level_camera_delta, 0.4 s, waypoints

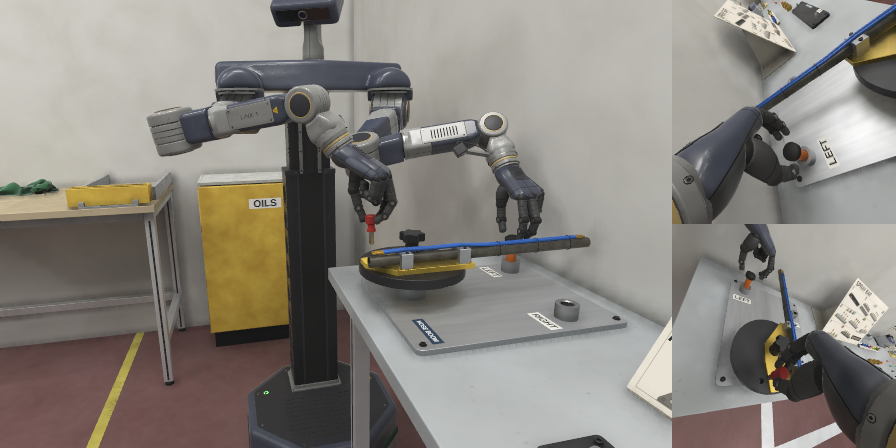R 63 190 816, 0 100 0, 96 0 -27, 13, tips 15 33 124, 24 59 125, 6 62 125, -10 43 56, -22 42 51. L 378 252 922, 0 100 0, -33 0 95, 48, tips 15 -15 125, 24 -78 126, 6 -78 125, -10 -40 66, -21 -39 60. Base. Camera 345, 0 24 97, 100 1 0

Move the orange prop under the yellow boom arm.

R500500500500500500488t501520493i498490496m500489495r500500500l501499501 L501511501500500500493t500494500i500504500m500504500r500500499l499500499 B500500499
